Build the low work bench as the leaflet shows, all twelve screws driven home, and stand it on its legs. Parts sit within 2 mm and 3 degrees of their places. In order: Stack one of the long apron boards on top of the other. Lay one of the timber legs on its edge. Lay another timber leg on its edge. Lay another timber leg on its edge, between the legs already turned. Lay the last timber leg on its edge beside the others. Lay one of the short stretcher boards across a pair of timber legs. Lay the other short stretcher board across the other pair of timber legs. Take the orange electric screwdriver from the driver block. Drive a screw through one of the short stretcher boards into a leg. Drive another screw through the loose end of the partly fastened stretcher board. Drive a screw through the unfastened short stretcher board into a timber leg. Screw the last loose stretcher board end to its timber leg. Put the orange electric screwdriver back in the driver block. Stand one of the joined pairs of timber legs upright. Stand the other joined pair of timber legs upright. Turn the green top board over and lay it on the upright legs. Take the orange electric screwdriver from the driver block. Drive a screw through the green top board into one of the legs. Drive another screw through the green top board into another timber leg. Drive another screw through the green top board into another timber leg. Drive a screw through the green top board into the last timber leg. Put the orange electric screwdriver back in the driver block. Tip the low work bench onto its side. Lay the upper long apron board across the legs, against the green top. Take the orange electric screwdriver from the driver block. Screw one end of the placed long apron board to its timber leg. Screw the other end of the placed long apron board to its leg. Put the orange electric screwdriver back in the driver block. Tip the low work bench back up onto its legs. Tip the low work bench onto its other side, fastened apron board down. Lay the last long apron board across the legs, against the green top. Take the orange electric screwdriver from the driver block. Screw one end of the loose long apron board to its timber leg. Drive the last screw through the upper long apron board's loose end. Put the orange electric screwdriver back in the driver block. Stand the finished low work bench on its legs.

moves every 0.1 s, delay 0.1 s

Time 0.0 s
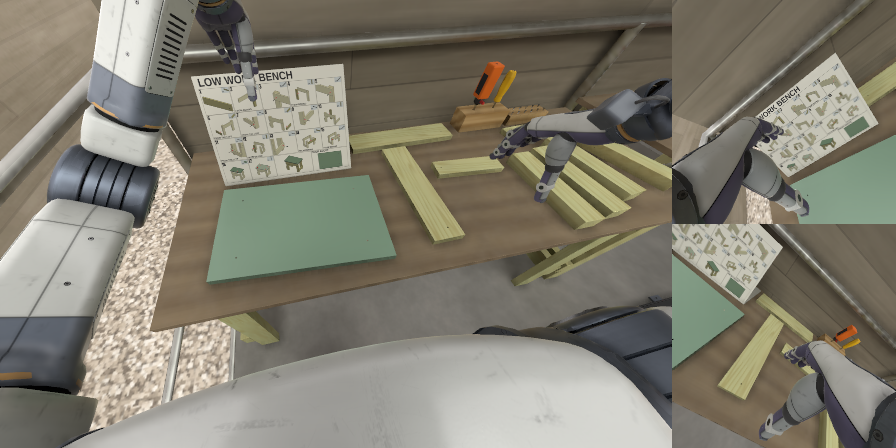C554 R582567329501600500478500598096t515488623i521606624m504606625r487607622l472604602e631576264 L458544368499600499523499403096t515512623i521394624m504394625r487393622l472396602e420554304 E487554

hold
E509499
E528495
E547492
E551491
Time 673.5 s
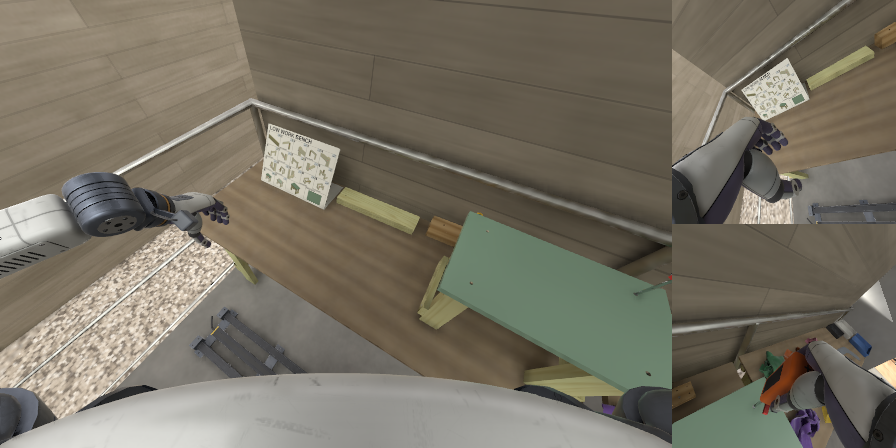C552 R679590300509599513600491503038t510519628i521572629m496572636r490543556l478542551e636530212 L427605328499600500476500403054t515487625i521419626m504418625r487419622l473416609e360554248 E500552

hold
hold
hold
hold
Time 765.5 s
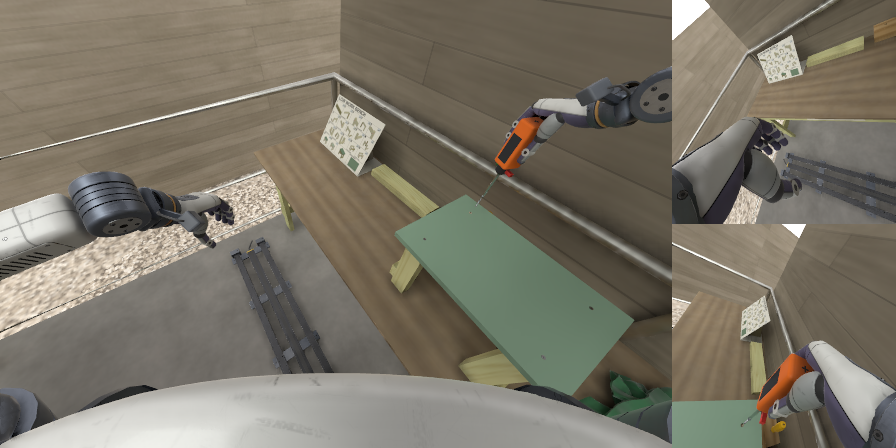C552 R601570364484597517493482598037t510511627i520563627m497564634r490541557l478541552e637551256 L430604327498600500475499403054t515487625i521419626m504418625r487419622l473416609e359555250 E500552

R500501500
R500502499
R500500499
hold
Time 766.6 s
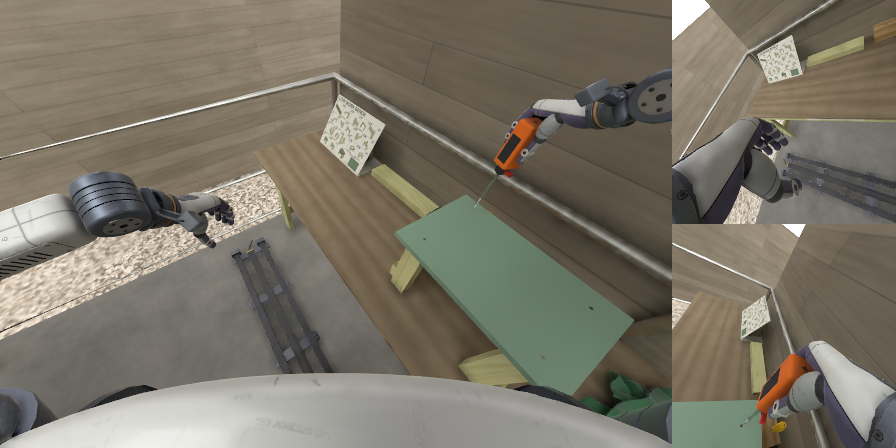C552 R601572364484597517492482598037t510511627i520563627m497564634r490541557l478541552e637551257 L430604327498600500475499403054t515487625i521419626m504418625r487419622l473416609e359555250 E500552

R501510500
R501510500
R500509500
R499508500
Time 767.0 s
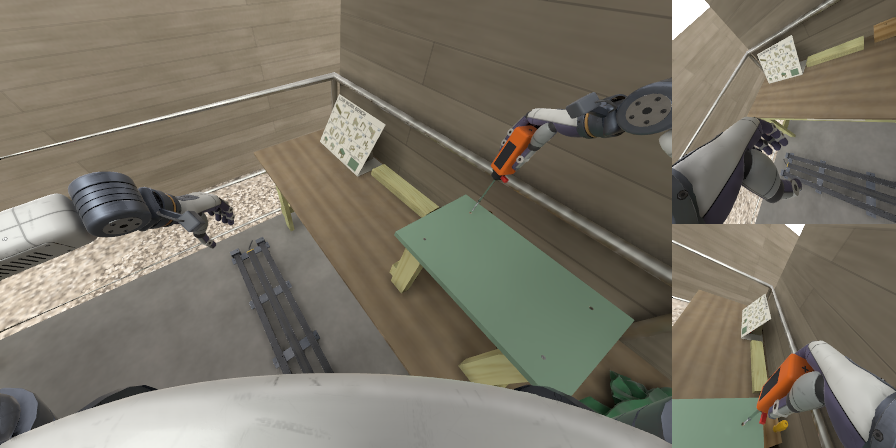C552 R601576364484597517493482598037t510511627i520563627m497564634r490541557l478541552e638552256 L430604327498600500475499403054t515487625i521419626m504418625r487419622l473416609e359555250 E500552

R499506500
R499505499
R499504499
hold
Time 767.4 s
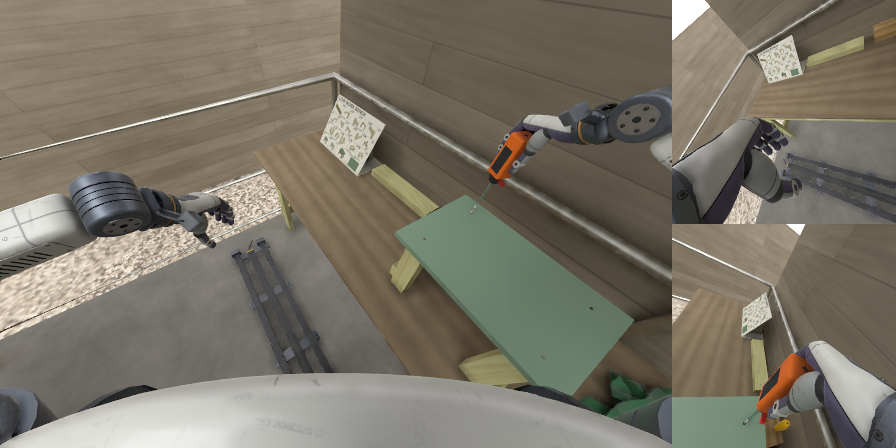C552 R601579364484597517492482598037t510511627i520563627m497564634r490541557l478541552e638552255 L430604327498600500475499403054t515487625i521419626m504418625r487419622l473416609e359555250 E500552

hold
hold
R500502499
R500504499
R500505499
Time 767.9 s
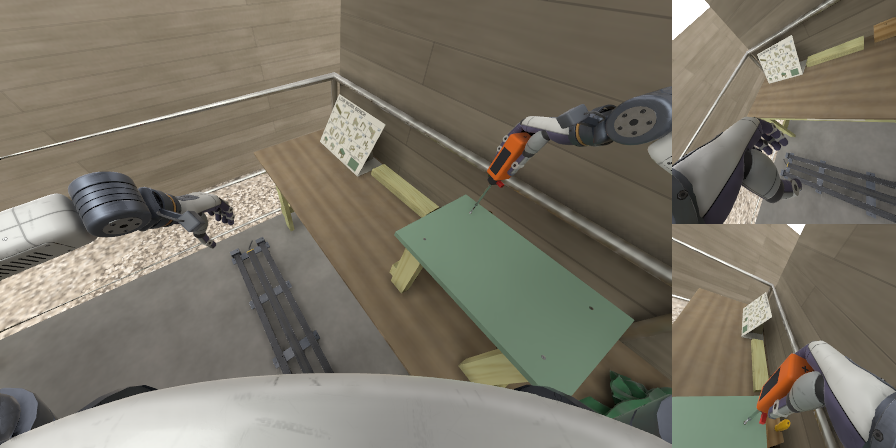C552 R601580364484597517492482598037t510511627i520563627m497564634r490541557l478541552e638552255 L430604327498600500475499403054t515487625i521419626m504418625r487419622l473416609e359555250 E500552

R500503499
R500503499
R499503500
R499503501
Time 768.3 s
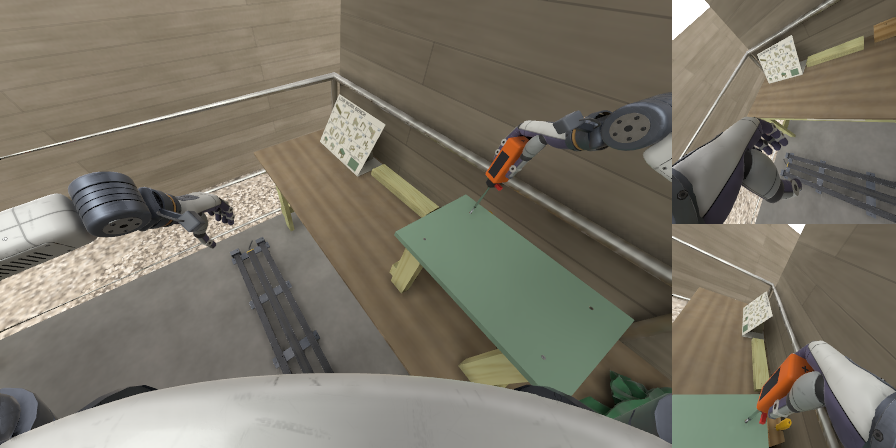C552 R601582364484597517492482598037t510511627i520563627m497564634r490541557l478541552e638552255 L430604327498600500475499403054t515487625i521419626m504418625r487419622l473416609e359555250 E500552

R500502501
R500501500
R500501499
hold
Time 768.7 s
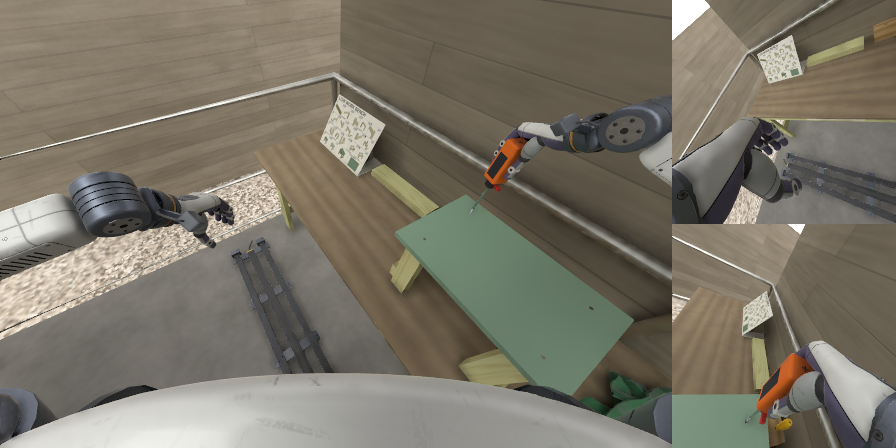C552 R601583364484597517493482598037t510511627i520563627m497564634r490541557l478541552e638553255 L430604327498600500475499403054t515487625i521419626m504418625r487419622l473416609e359555250 E500552

hold
hold
R500502500
R500503501
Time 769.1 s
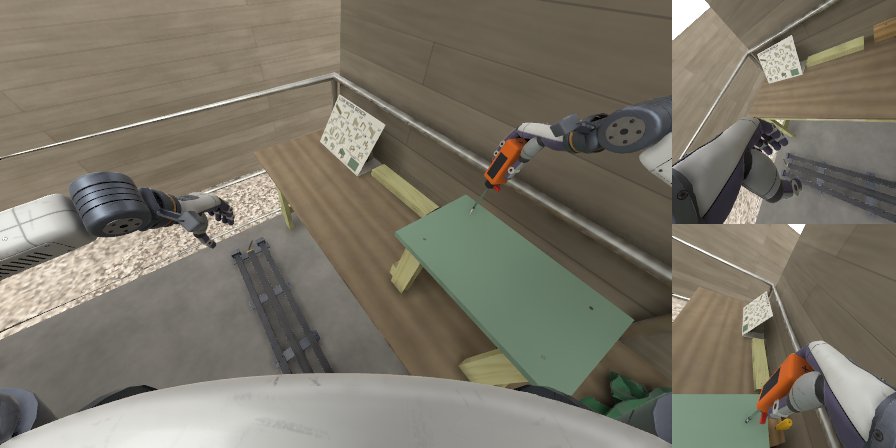C552 R601583364484597517492482598037t510511627i520563627m497564634r490541557l478541552e638553255 L430604327498600500475499403054t515487625i521419626m504418625r487419622l473416609e359555250 E500552

R500504501
R500505500
R500506500
R500507500
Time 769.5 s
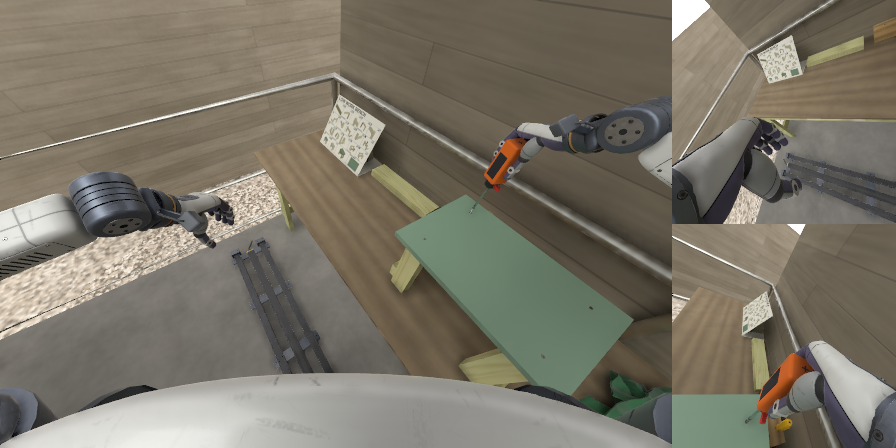C552 R601583365484597517492482598037t510511627i520563627m497564634r490541557l478541552e638553255 L430604327498600500475500403054t515487625i521419626m504418625r487419622l473416609e359555250 E500552

hold
R501507500
R501508500
hold
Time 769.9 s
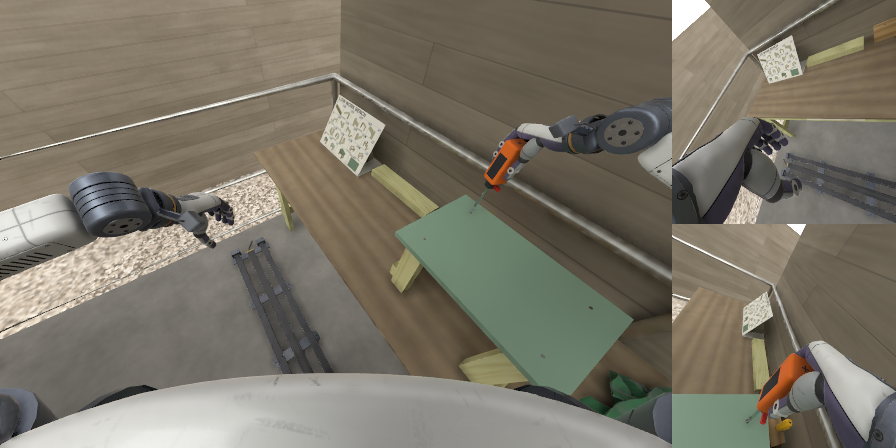C552 R601584365484597517492481598037t510511627i520563627m497564634r490541557l478541552e638553255 L430604327498600500475500403054t515487625i521419626m504418625r487419622l473416609e360555251 E500552

R501508501
R501509501
hold
hold
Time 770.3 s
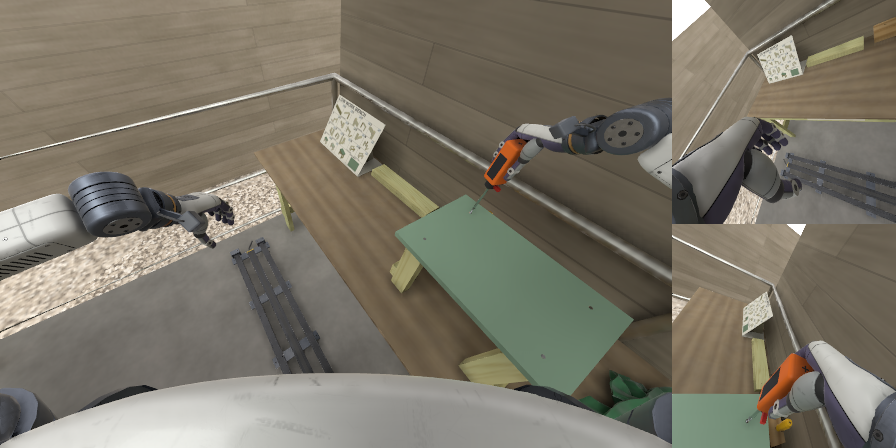C552 R601584365484597517492481598037t509511627i520563627m497564634r490541557l478541552e638553255 L430604327498600500475500403054t515487625i521419626m504418625r487419622l473416609e360555251 E500552

hold
hold
R501508502
hold
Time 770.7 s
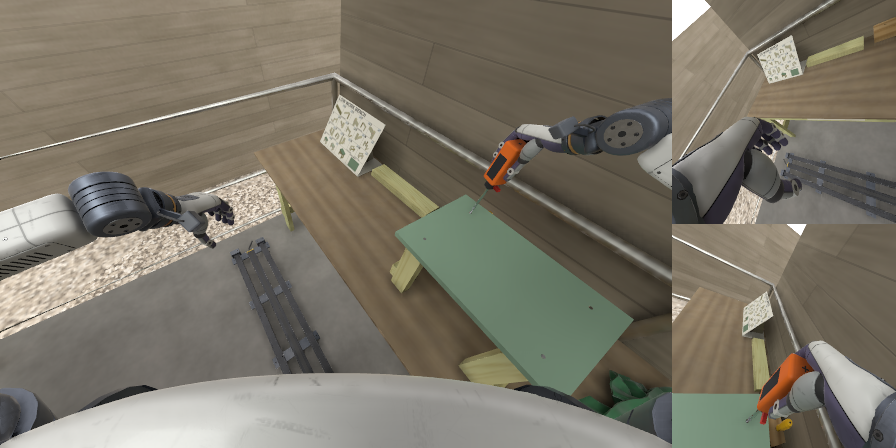C552 R601584364484597517492481598037t509511627i520563627m497564634r490541557l478541552e638553255 L430604327498600500475500403054t515487625i521419626m504418625r487419622l473416609e360555251 E500552

hold
R500508501
hold
R500508501
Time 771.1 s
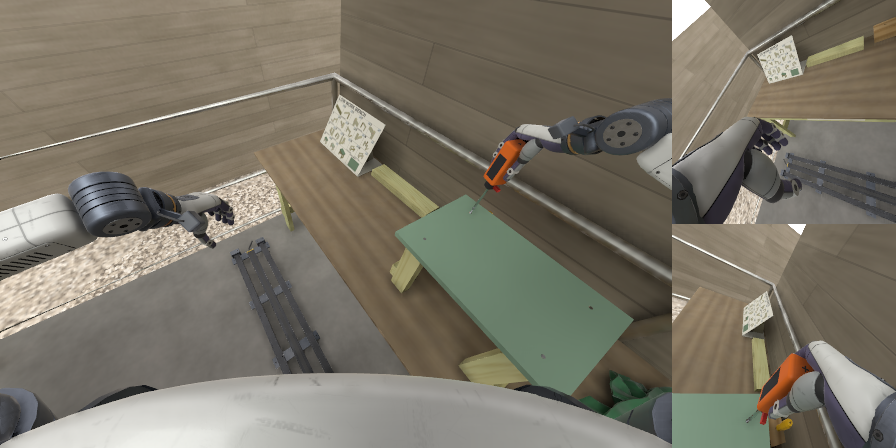C552 R601584365484597517492482598037t509511627i520563627m497564634r490541557l478541552e638553255 L430604327498600500475500403054t515487625i521419626m504418625r487419622l473416609e360555251 E500552

hold
hold
hold
R501509501
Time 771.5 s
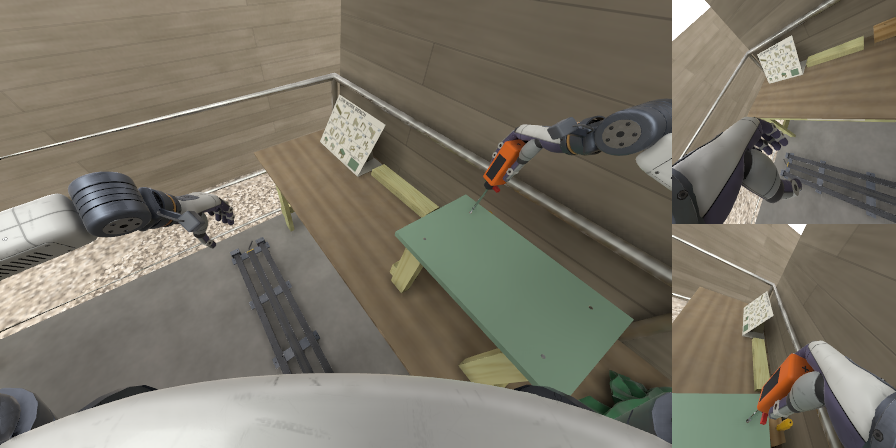C552 R601584365484597517492482598037t509511627i520563627m497564634r490541557l478541552e638553255 L430604327498600500475500403054t515487625i521419626m504418625r487419622l473416609e360555251 E500552

hold
R501510501
R501510501
R501510500
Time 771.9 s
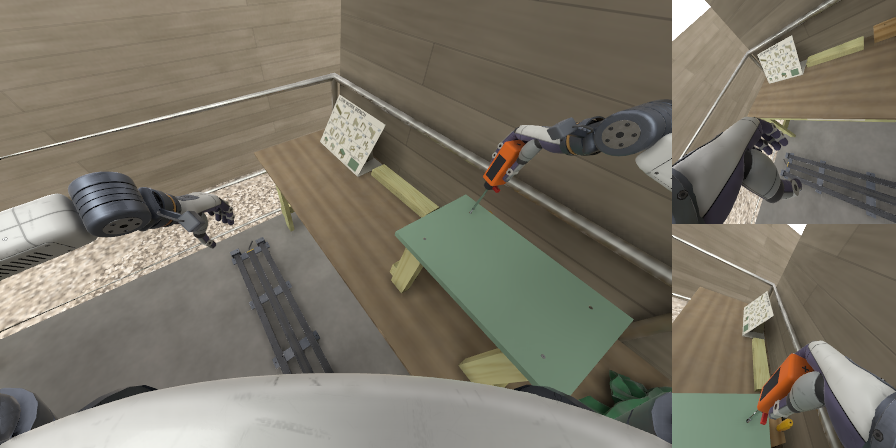C552 R601584365484597517492481598037t509511627i520563627m497564634r490541557l478541552e638553256 L430604327498600500475500403054t515487625i521419626m504418625r487419622l473416609e360555251 E500552

R501511500
hold
R501511501
R502512501
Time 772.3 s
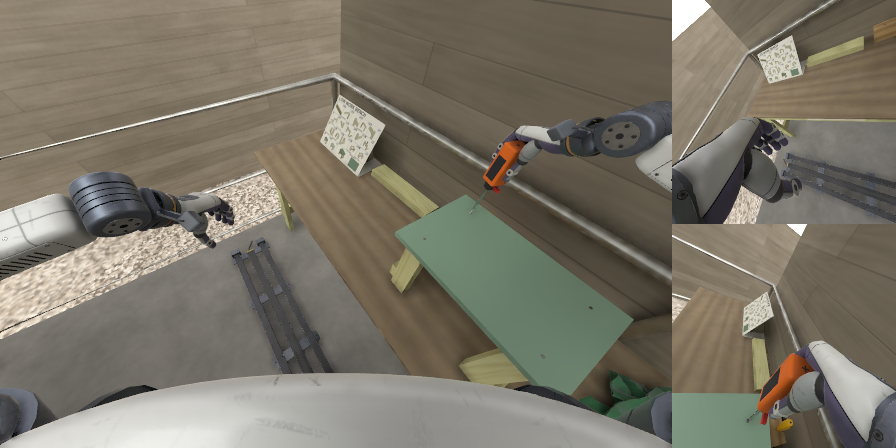C552 R601585364484597517492481598037t509511627i520563627m497564634r490541557l478541552e638553255 L430604327498600500475500403054t515487625i521419626m504418625r487419622l473416609e360555251 E500552

hold
hold
R501512501
R501513502
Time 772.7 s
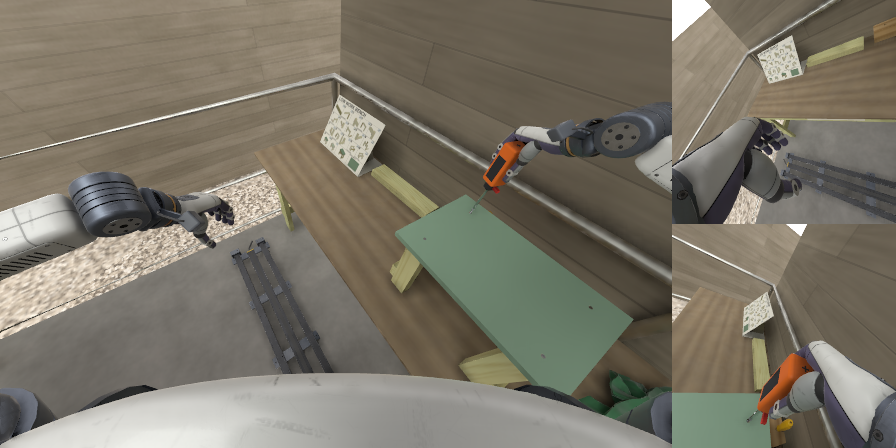C552 R601585364484597518492481598037t509511627i520563627m497564634r490541557l478541552e638553255 L430604327498600500475500403054t515487625i521419626m504418625r487419622l473416609e360555251 E500552

hold
R502514502
hold
R501514502
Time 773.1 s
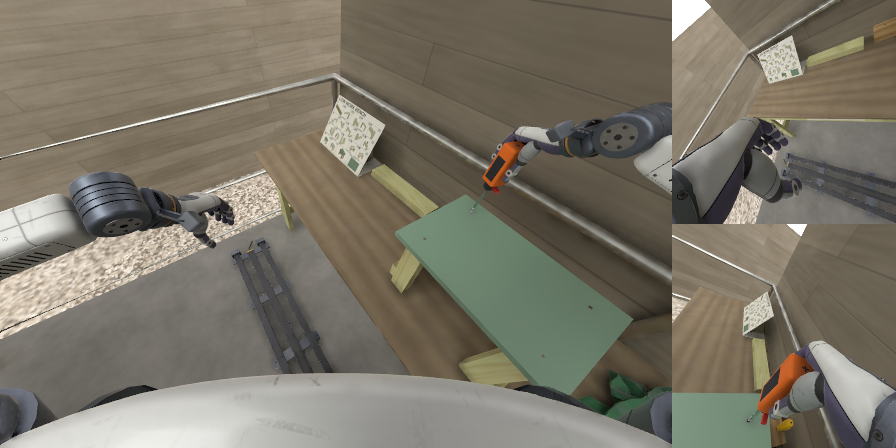C552 R601585365484597518492481598037t509511627i520563627m497564634r490541557l478541552e638553255 L430604327498600500475500403054t515487625i521419626m504418625r487419622l473416609e360555251 E500552

R501515501
Rm504484495
R502515501
hold
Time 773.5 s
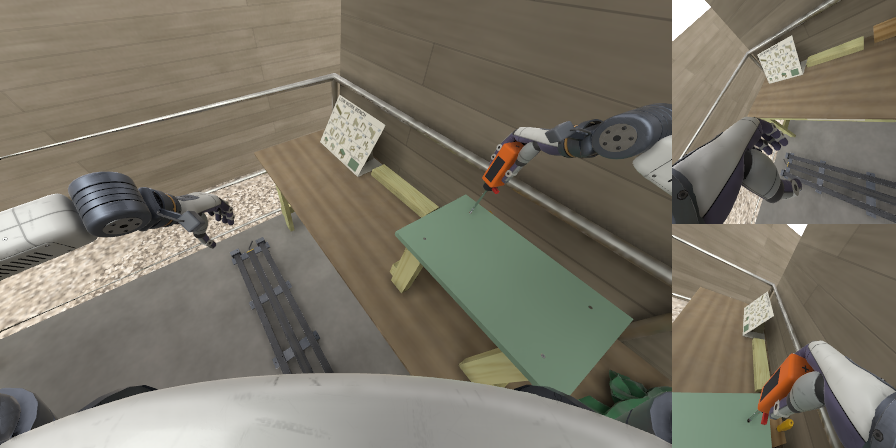C552 R601585365484597518492481598037t508511627i520563627m497564634r490541557l478541552e638553255 L431604327498600500475500403054t515487625i521419626m504418625r487419622l473416609e360555251 E500552

R502516502
hold
R502516502
hold
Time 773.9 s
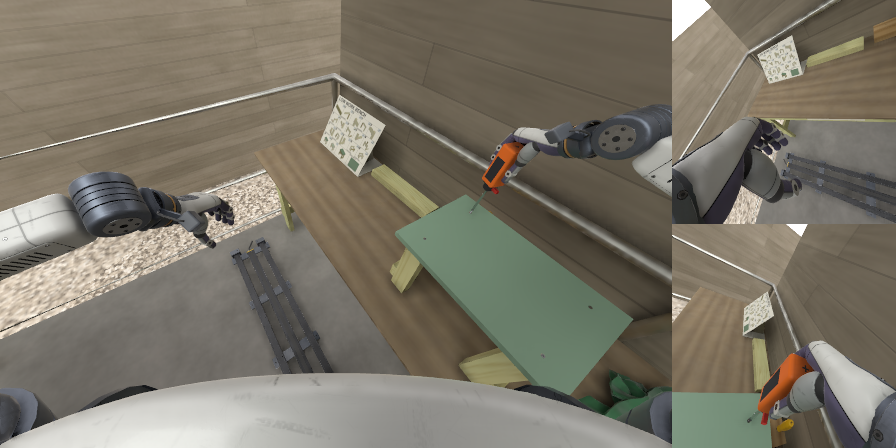C551 R601586365484597518492481598037t508511627i520563626m497564634r490541557l478541552e638553256 L431604327498600500475500403054t515487625i521419626m504418625r487419622l473416609e360555251 E500552

R502516502
R502516501
R502516501
R503517501
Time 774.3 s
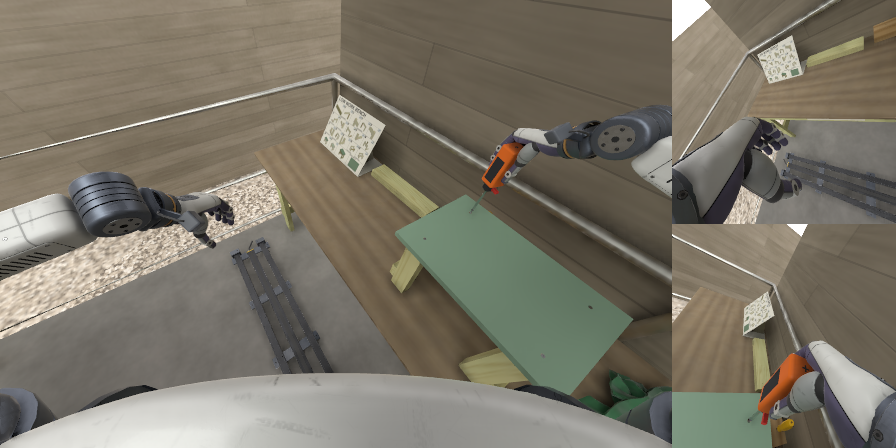C552 R601586365484597518491481598037t508511627i520563626m497564634r490541557l478541552e639553256 L431604327498600500475500403054t515487625i521419626m504418625r487419622l473416609e360555251 E500552

R503517502
R503517502
R502517502
R502517502
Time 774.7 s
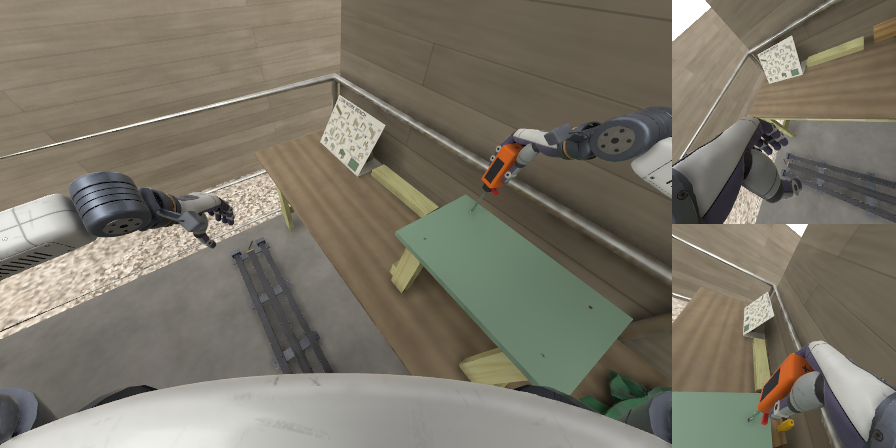C551 R601586365484597518491481598037t508511627i520563626m497564634r490541557l478541552e639553256 L431604327499600500475500403054t515487625i521419626m504418625r487419622l473416609e360555251 E500552

R502518502
hold
R502517501
hold
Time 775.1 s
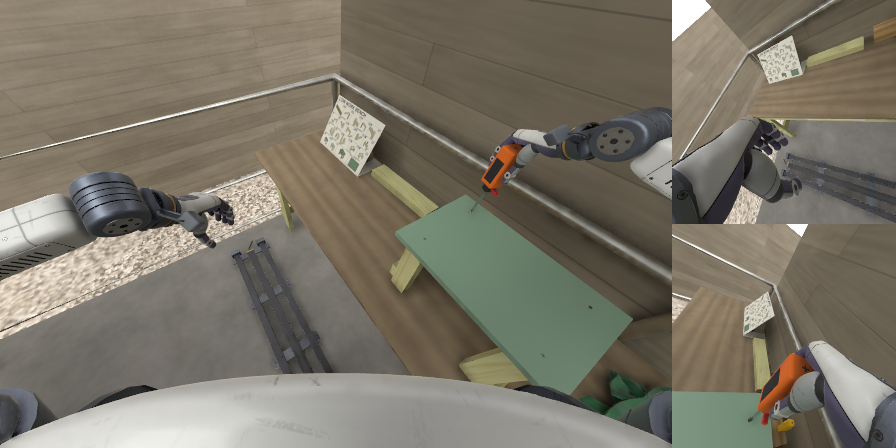C551 R601587365484597518491481598037t508511627i520563626m497564634r490541557l478541552e639553256 L431604327498600500475500403054t515487625i521419626m504418625r487419622l473416609e360555251 E500552

hold
hold
R503516502
hold
